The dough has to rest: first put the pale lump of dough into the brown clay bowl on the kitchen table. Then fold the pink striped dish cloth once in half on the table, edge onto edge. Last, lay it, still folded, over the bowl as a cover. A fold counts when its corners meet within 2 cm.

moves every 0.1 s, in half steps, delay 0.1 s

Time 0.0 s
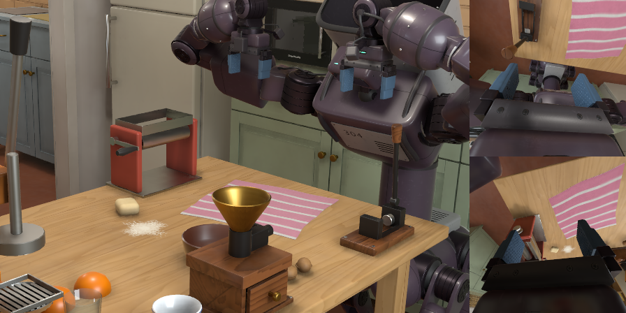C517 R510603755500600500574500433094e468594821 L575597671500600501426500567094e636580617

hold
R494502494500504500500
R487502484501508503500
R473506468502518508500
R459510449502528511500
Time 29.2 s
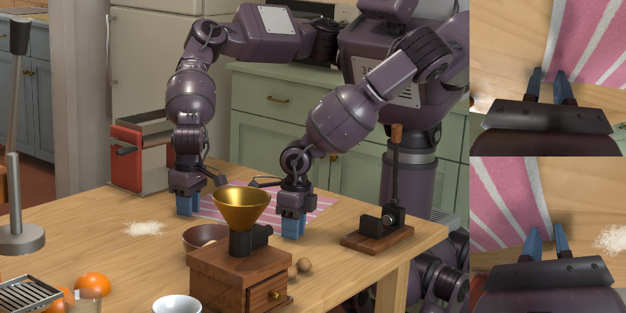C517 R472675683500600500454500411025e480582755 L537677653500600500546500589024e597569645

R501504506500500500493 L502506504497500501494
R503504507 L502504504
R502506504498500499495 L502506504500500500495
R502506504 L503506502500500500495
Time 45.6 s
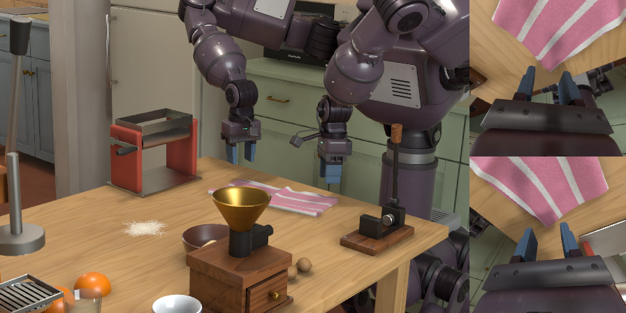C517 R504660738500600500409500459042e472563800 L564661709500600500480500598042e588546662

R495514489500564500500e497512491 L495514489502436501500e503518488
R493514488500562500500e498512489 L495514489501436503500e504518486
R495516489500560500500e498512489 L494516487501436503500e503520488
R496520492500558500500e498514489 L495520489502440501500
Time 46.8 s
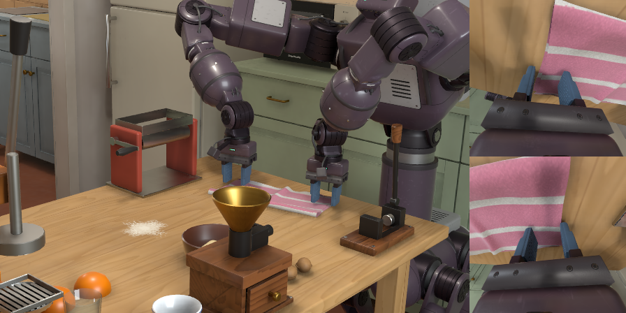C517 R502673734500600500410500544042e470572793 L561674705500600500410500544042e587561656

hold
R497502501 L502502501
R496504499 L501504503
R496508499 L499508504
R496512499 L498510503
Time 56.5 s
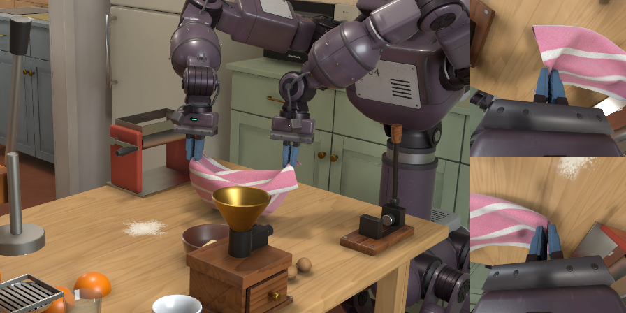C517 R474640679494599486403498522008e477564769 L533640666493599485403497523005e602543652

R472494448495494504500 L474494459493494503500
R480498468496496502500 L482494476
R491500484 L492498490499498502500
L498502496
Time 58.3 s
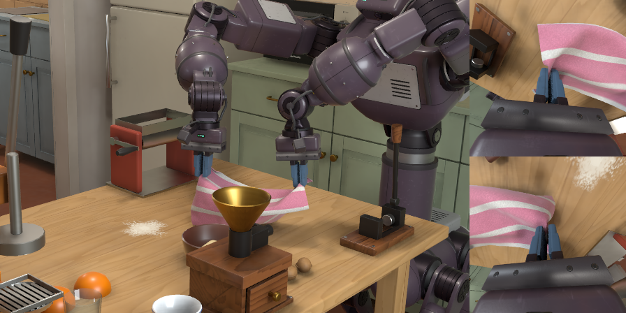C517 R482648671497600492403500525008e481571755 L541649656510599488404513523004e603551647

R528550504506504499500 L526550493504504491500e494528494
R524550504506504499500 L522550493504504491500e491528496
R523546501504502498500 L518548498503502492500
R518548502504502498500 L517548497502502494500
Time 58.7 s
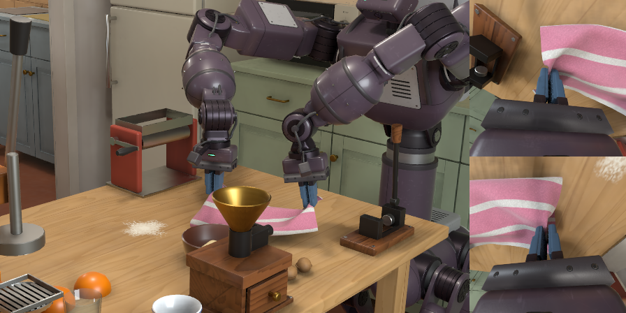C517 R488659672498600497404500528008e483575751 L546660655518598491406520527004e602558645

R513544502503502499500 L512542496502502494500
R512538501503502499500 L511538498
R512532501503502499500 L508532498502502497500
R509524501 L507524497
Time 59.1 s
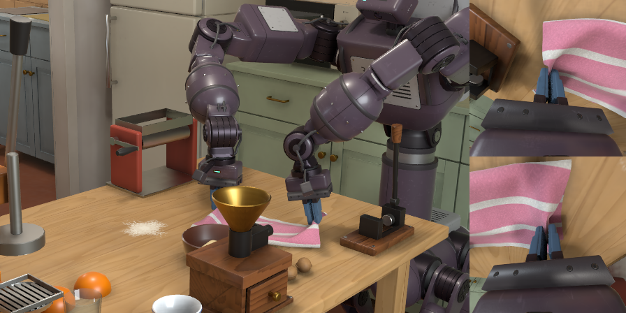C517 R492668672499600499404500529008e484581748 L549669654522597492407523528004e600564644

R504514501 L504516498
R502506501
L502502501
R500502500
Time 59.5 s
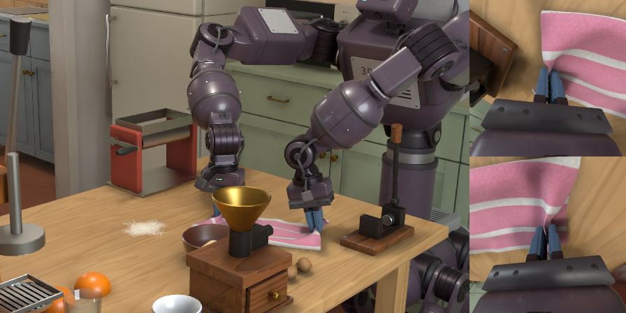C517 R493671672499600500405500530008e485583747 L550673654523597493407524529004e600567643

hold
hold
R501500503
R499502504
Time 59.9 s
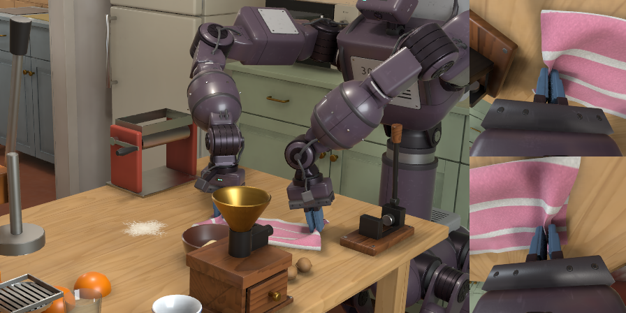C517 R493672672499600500405500530008e485583747 L551673654523597493407524529004e600567643

R498504506
R500504507500500500510
R498502506
R498500503500500500524
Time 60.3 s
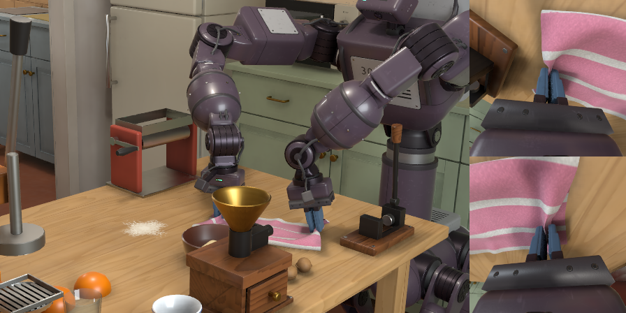C517 R493672673499600500405500530008e484583747 L551673654523597493407524529004e600567643

R499498502
R499494502501500498508
R500486500
R501482498500500500503
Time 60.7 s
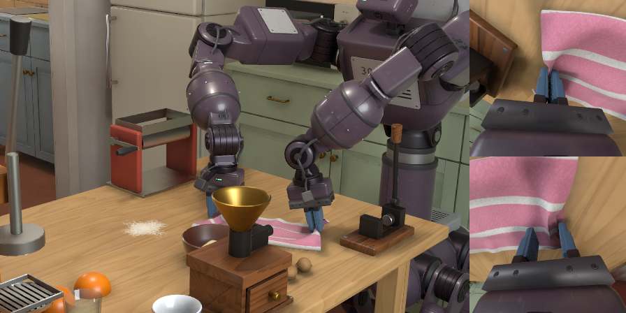C517 R493672674500600500405500530039e484583748 L551673654523597493407524529004e600567643

R503484499
R501488498
R500494500
R500498500
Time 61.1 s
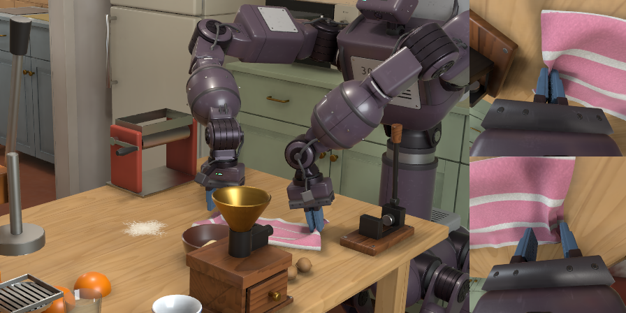C517 R493669674500600500405500530042e484581748 L551673654523597493407524529004e600567643

hold
hold
R497502498
R492506497498500499504
R488510497499500497500
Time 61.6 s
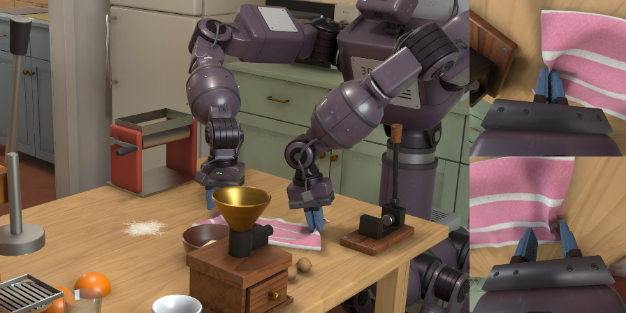C517 R493668674500600500405500530042e484581748 L551673654523597493407524529004e600567643

R485514497499500497500
R491518496499500497500
R497520498
R498520499
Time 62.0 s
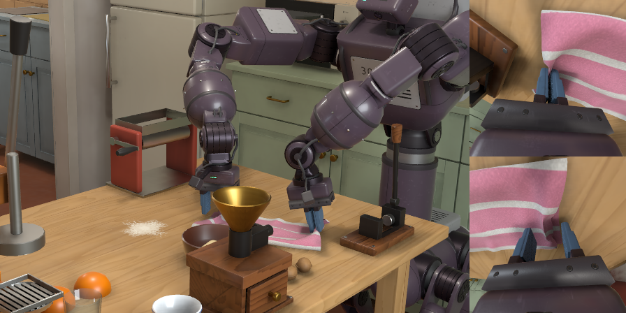C517 R490671673502600499405502530046e483584748 L551673654523597493407524529004e600567643

R498516499
R500512500
R502508501
hold
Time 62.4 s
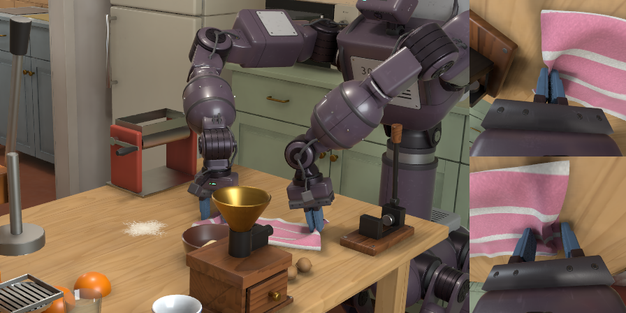C517 R490675673502600499405502530046e484586748 L550673654523597493407524529004e600567643

R500502500
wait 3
R500506500
R500508500499500497500
hold
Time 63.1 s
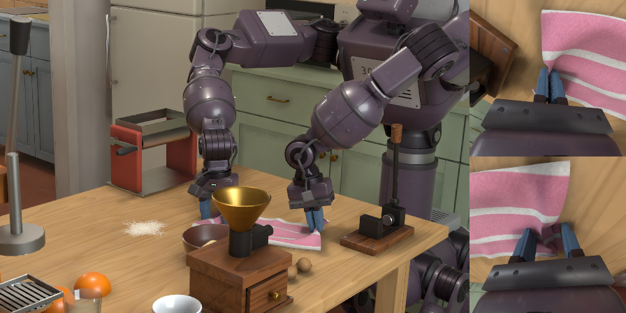C517 R490675673502600499405502530046e484587748 L551673654523597493407524529004e600567643

R500510500500500500493
R503510499
R507508497499500497486
R511508498
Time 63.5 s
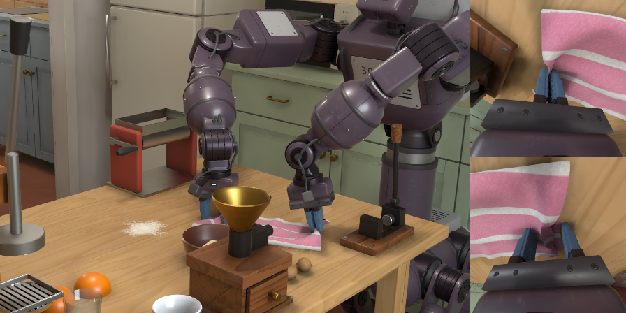C517 R490675673502600499405502530046e484587748 L551673654523597493407524529004e600567643

R512506496501500496478
R515506496501500496500
R508506498499500497492
R511506498
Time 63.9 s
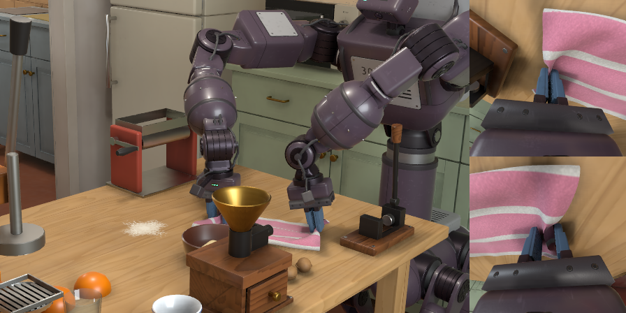C517 R492675672504600499405504530018e484587748 L551673654523597493407524529004e600567643

R508506498499500497495
R508508498
R507508500501500498494
R507508500500500500494
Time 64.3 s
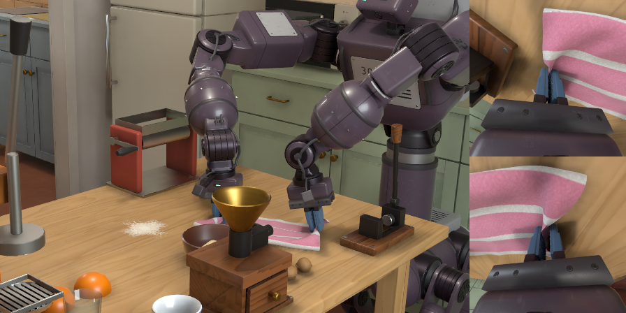C517 R494675671506600498405506530008e484587747 L551673654523597493407524529004e600567643

hold
R502508501
R503508499
hold
hold
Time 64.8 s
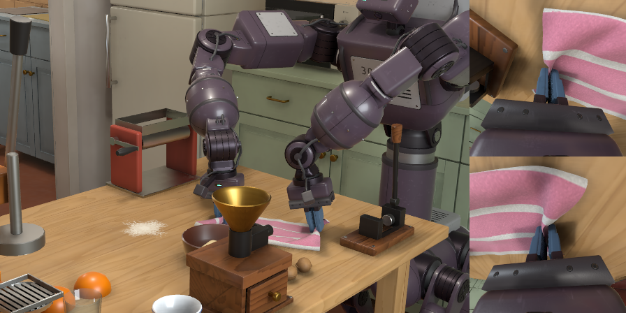C517 R494675671506600497405506530007e484587747 L551673654523597493407524529004e600567643

hold
R502504501 L500498500
R502496501 L500496500
R500486500502498501500 L500490500501500503500
R497472501 L499482502502498504500e506480502
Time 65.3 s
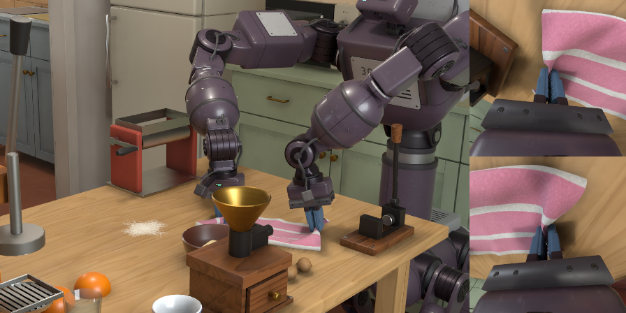C517 R494675671506600498405506530006e484587747 L551672654523597493407524529004e600567643

R495460504499498502500 L497472505500498507500e508474503
R492456509497498501500 L493466510499498509500e511472502
R487460508496498502500 L492466512499498509500
R487466508496498502500 L492468512496498509500
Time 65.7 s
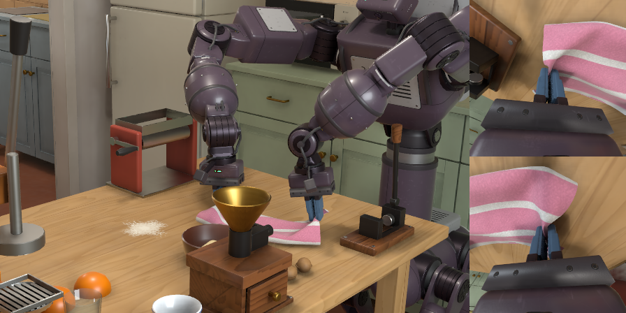C517 R493666672505600497404505528006e483582750 L550666655517598493406518528004e602562643

R490474508497498501500 L493476510497498508500
R494482506497498501500 L496484507
R496492502 L498494503499500502500
hold
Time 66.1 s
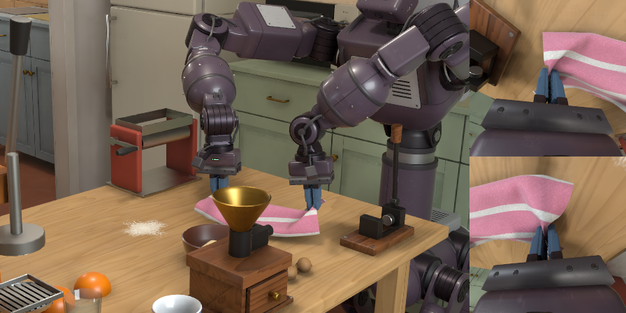C517 R491661674503600494404505527006e481578754 L548661657513599492405515527004e604557644

L500500500
hold
hold
hold
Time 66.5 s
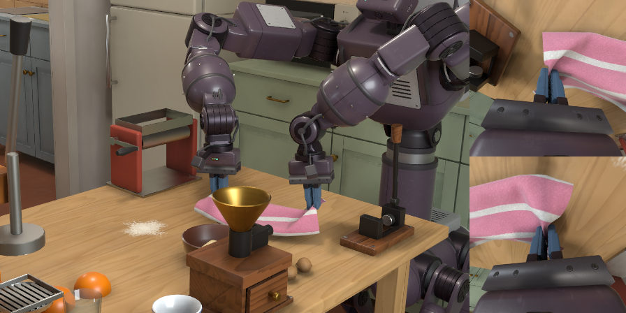C517 R491660674503600494404505527006e481577754 L548661657512599491405514527004e604556644

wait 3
R500500500 L498500499
R496494499497500501500 L496494499499500502500
R488484497496500502500 L490486501498498503500
R478468493495498504500 L480470501497496508500
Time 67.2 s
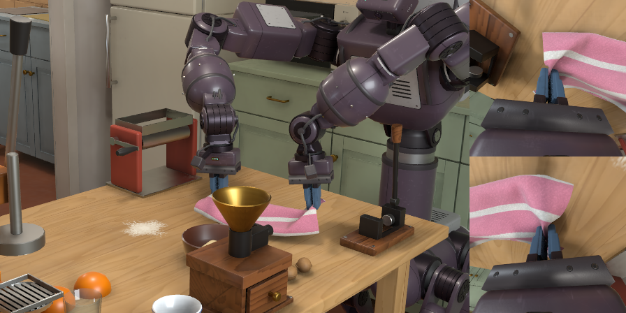C517 R491660674503600494404505527006e481577754 L548661657512599491405514527004e604556644

R469458489492496504500 L474460500495496511500
R459456482488494507500 L463456497491496513500e495468516
R449458476488492507500 L454458494490494515500e488472518
R440464467488492507500 L446466488490492515500e483484518
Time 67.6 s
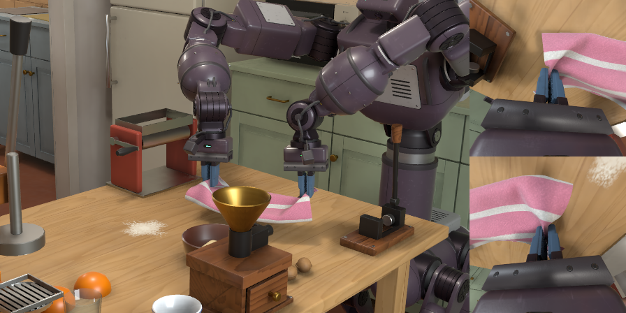C517 R485652671500599488403503524006e480574757 L542653657505599487403508523004e604551646

R439472462489492509500 L443472484491490513500e481490518
R446482462490490508500 L448480485491492511500e476498518
R450488467491492506500 L456486487491492511500
R463494476492494504500 L466492490493494507500
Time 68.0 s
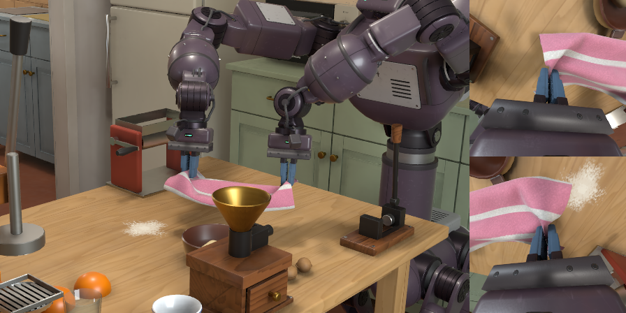C517 R472645664495598480401499517006e480574755 L531646654497598480401500517004e600549650

R478494483495496504500 L478492493497496505500
L491496496
hold
R498502499
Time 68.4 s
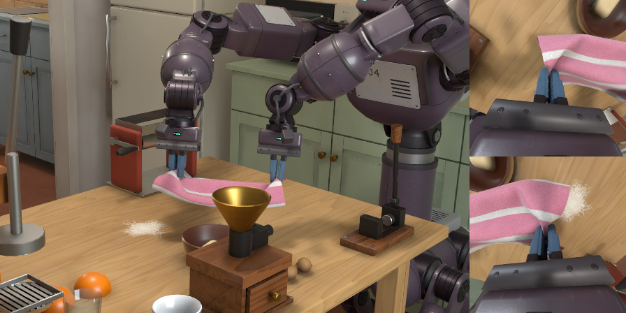C517 R466644660494597476401497514006e481576753 L526645652494597477401497513004e598549651

hold
R500500500
R502498501 L502498501
R500496500 L500496500
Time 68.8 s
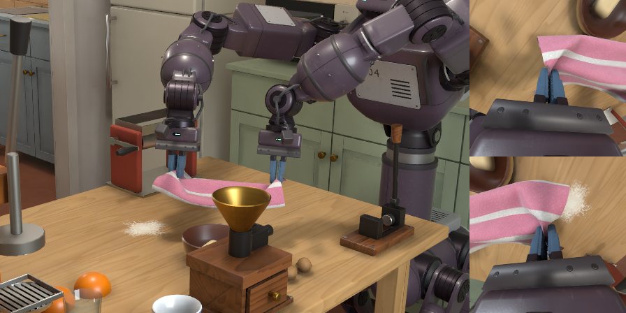C517 R466644660494597476401497514006e481576753 L526645652494597477401497514004e598549651

R500496500e494496501 L500496500e501498496
R500496500e485498504 L500496500499500502500e501500491
R497498501e477506506 Le502504482
R498496499e473508508 Le504508479
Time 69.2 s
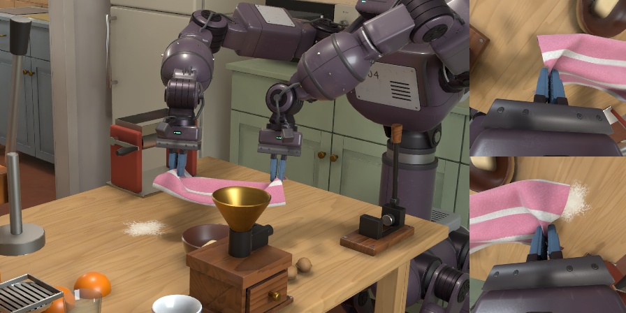C517 R467644661494597476401497514006e480576754 L526645653493597477401496514004e598549650

R500494500499500502500e470512509 Le504510476
R500492500e468514508 Le505512474
Re470520506 Le506518473
Re471524505 Le506520473
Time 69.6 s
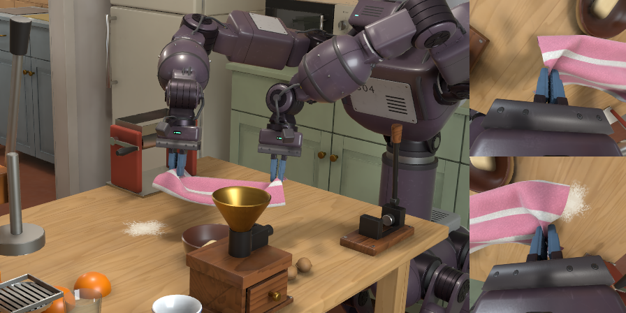C517 R466643660493597476401496514006e474578755 L526645653493597477401496514004e599552645

R500496500e472526506 L500498500e505520474
R502498501e476526503 Le504522476
R500502500e480524501 L500502500e503522481
Re484522499 Le501520484
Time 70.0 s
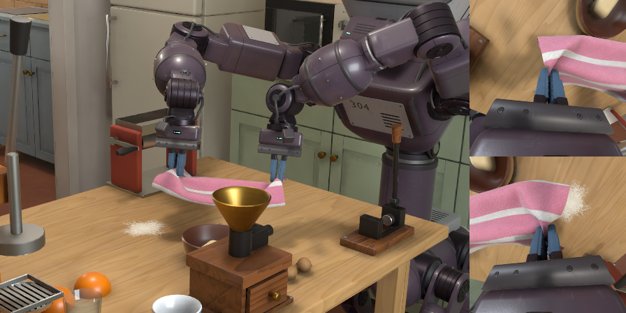C517 R466644660493597476401497514006e468584756 L526645653493597476401496514004e600556639

R500502500e488518499 L499502502501500498500e501516488
R500502500e492512497 L500502500e500510493
L500502500
R500504500503500499500
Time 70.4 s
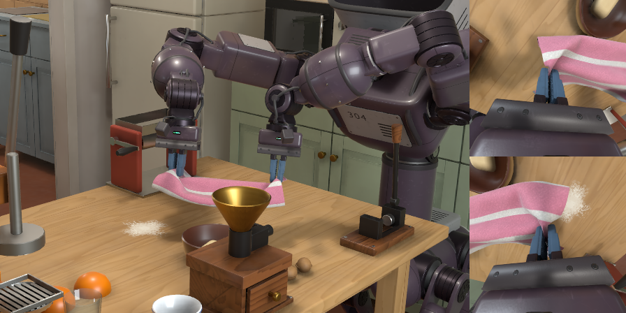C517 R466644660493597476401497514006e465588757 L526645652493597477401496514004e601560637

hold
hold
hold
hold
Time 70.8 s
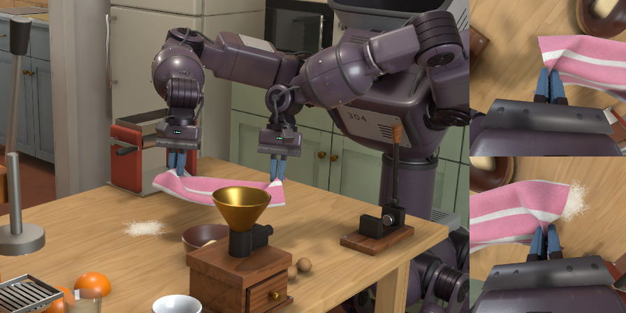C517 R466644660493597476401497514006e465588756 L526645652493597477401496514004e601560637

hold
hold
hold
hold
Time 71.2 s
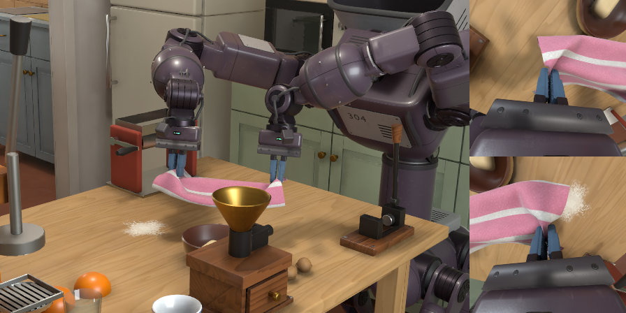C517 R466644660493597477401497514006e465588756 L526645652493597477401497514004e600560637

L500502500
hold
hold
R497502491 L499502490e504512491
R495506478 L497504479e508524481
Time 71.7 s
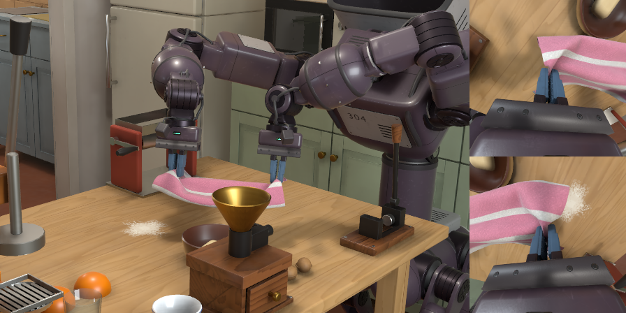C517 R466644660493597477401497514006e465588756 L526645652493597477401497514004e600560637

R494510458500498500500 L495510461e512538472
R493510442499498502500 L493510445501498503500e517552463
R491512427 L493514431e523562458
R489518418 L490516421e518556466
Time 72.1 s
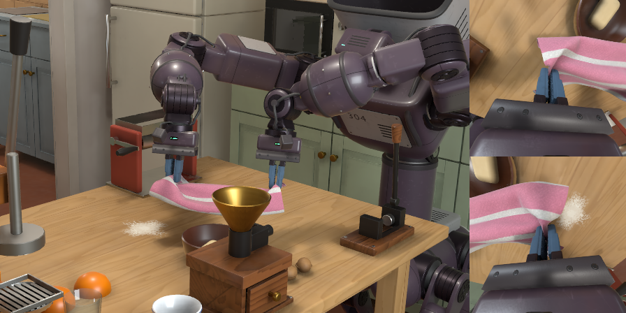C517 R465645652493597476401496513006e467590749 L524646645493597477401496514004e603567631

R488520417499498502500 L488518420500498500500
R489516423499498502500 L489514426
R492516432 L493518435
R493526442 L494524443
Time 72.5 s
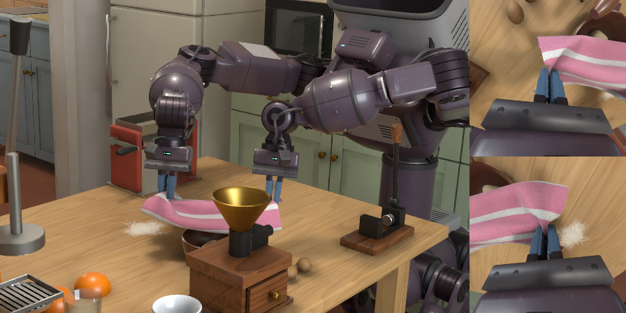C517 R462649635493597476401496512006e476596731 L522650628493597477401496512004e606577625

R493532460 L495530461
R497530476 L495528478
R500530493 L500530493e493510500
R500534500 L500534500
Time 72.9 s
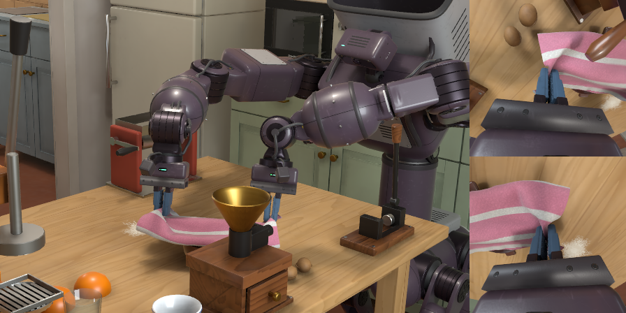C517 R461655626493597477401496512006e483602721 L521656619493597477401495512004e605582624

R499534504 L499534504
R499530504 L499530504
R499518502 L501518503
R502510501 L501510503
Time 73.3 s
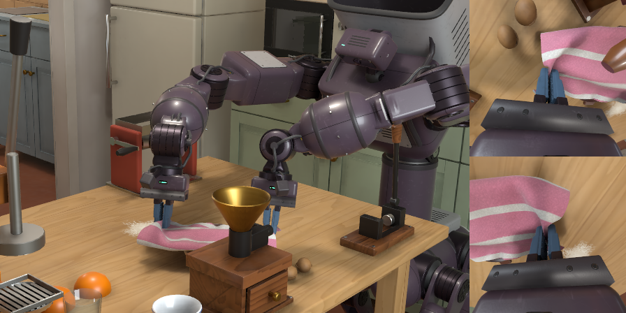C517 R461662626493597476401495512006e483606721 L521663619493597477401495512004e604585624

R502506501
hold
hold
hold
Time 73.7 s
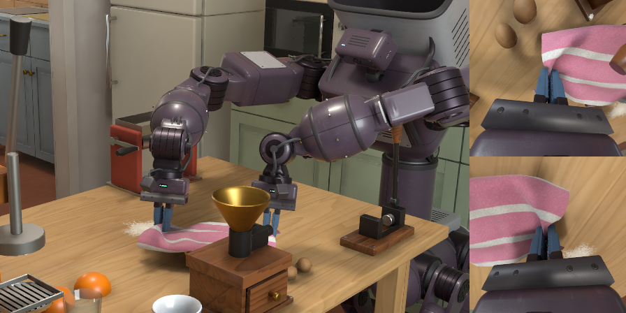C517 R461663626493597476401495512006e483607721 L521664620493597477401495512004e604585624

R501498503
R501498503 L501500503
R499496504 L499498504
R501496506 L501496506499500502500
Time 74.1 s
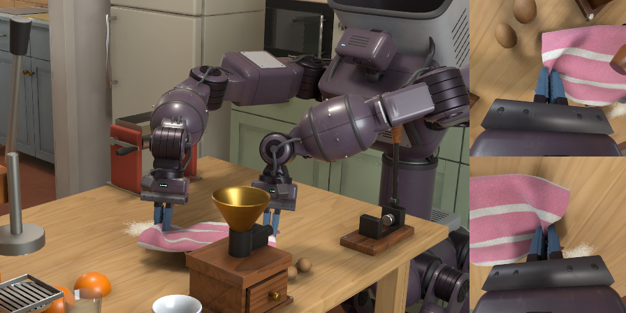C517 R461663627493597476401495512006e482606722 L521664620493597477401495512004e604585624

R501494506 L501496506
R501496506 L501496506
R499496504
R499498504502500501500 L501498503500500500504
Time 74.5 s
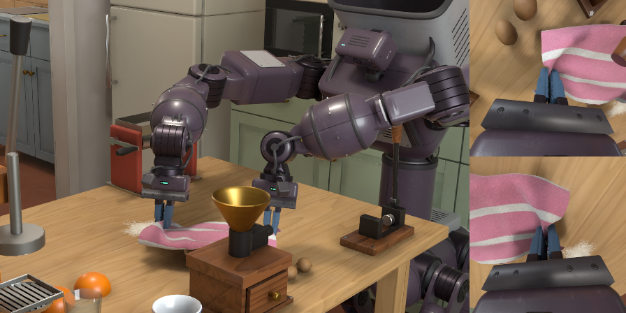C517 R461662628493597476401495512006e481605723 L521663621492597476401495512004e604585624

R499498502 L503498502
R497500501500500500515 L504500501500500500517
R490502501 L508502498
R487502501500500500530 L512502496500500500524
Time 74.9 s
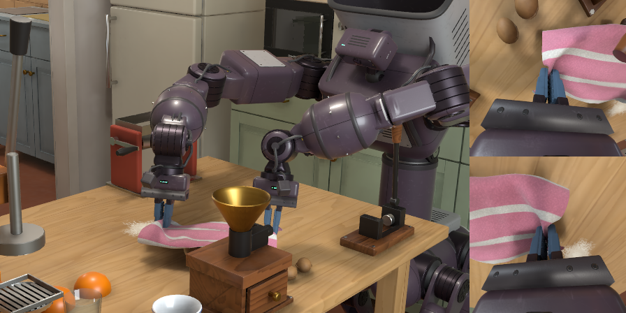C517 R461661629492597477401495512006e481605723 L522663622492597476401495512013e604584624

R488502499 L514502497
R488502499500500500513 L513500499500500500507
R488502499 L510502499
R490500501 L508500498
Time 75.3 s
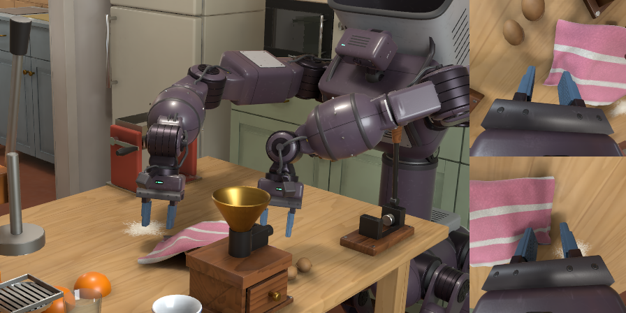C517 R458662629492597477401495512042e481606723 L524663621492597476401495512042e607584623

R497492501 L504492498
R499480502 L500480500e502484504
R500464500 L499466502
R500452500 L501454503
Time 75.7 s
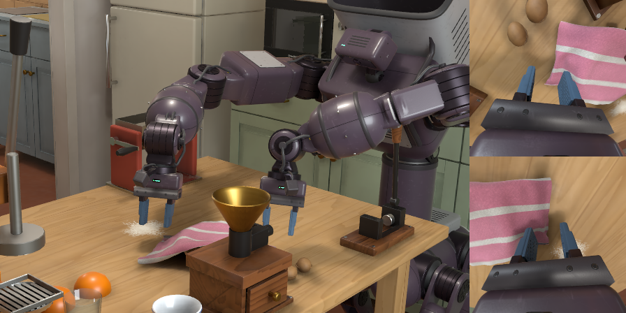C517 R457660629492597477401495512042e481605723 L525661621492597476401495512042e608583623

R499444504 L502446504
R501442513 L504442512
R500438529 L505436529e513464509
R499436545 L508434546e513456513
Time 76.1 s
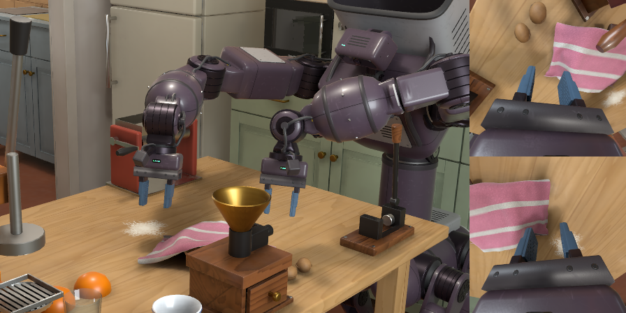C517 R457649630492597477401495512042e480599725 L526650622492597476401495513042e611578623

R499434557 L510436554e512466510
R501440556 L511442555e509484504
R502456544500500500500 L507458543e507494500
R500474529 L506474528
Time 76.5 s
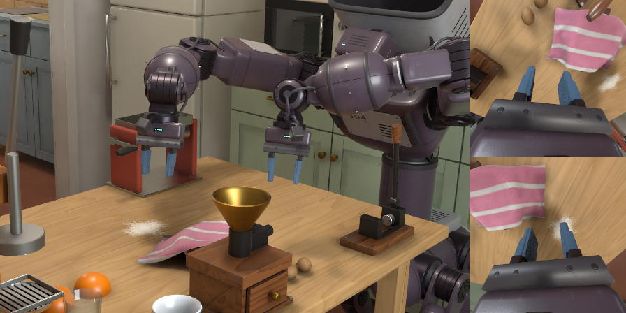C517 R458635641492597476401495512042e473589737 L528636633492597476401495513042e613571625

R498486513e496484514 L501486513
hold
hold
L500502500
